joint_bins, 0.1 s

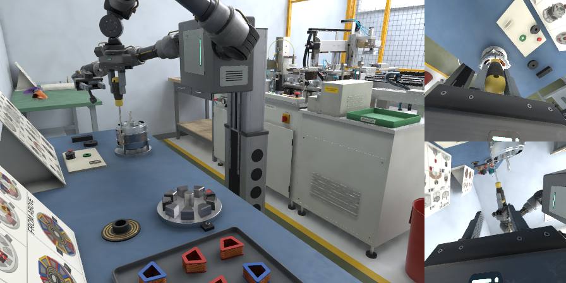R joints 72 53 -88 97 -13 55 64, 505 -153 240, -17 98 -6, -98 -17 0, 55. L joints 124 10 -112 113 -62 25 50, 446 66 249, 0 -2 -100, 60 -80 1, 32. Torso joints 794. Base. Camera 595 1175 390, -40 -87 -30, -91 42 -1

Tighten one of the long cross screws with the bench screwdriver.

128 128 128 128 128 128 128 128 131 128 123 130 135 127 89 0 129 128 128 128
